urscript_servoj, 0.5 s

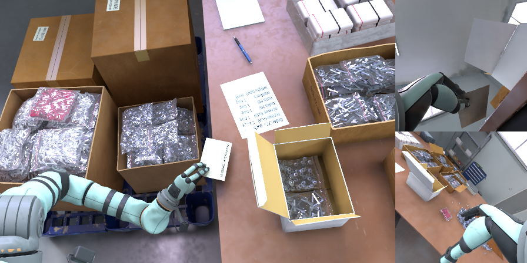R joints 151 36 -86 106 -111 100 -110, 397 80 350, 0 0 -100, 100 0 0, 81, tips 13 -10 103, 18 89 104, 3 89 105. L joints -5 36 -16 108 -74 -83 142, 439 426 45, 79 59 -17, -12 -12 -99, 0, tips 13 -33 104, 18 -41 105, 3 -42 105. Torso joints 155. Camera 501 58 941, -7 48 -88, 99 -5 -11
servoj([2.6350, 0.6272, -1.5045, 1.8425, -1.9329, 1.7512, -1.9213]) # right
rq_move(0) # right
set_thumb([0.013, -0.010, 0.103]) # right
set_index([0.018, 0.089, 0.104]) # right
set_middle([0.003, 0.089, 0.105]) # right
servoj([-0.0914, 0.6255, -0.2807, 1.8855, -1.2906, -1.4573, 2.4729]) # left
rq_move(255) # left
set_thumb([0.013, -0.033, 0.104]) # left
set_index([0.018, -0.041, 0.105]) # left
set_middle([0.003, -0.042, 0.105]) # left
set_torso([0.155])

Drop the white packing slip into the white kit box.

servoj([2.6341, 0.6268, -1.5047, 1.8422, -1.9334, 1.7505, -1.9210]) # right
servoj([0.0276, 0.5500, -0.1565, 2.3040, -0.9058, -1.5100, 1.8808]) # left
set_thumb([0.015, -0.045, 0.100]) # left
set_index([0.017, -0.032, 0.102]) # left
set_middle([0.004, -0.038, 0.103]) # left
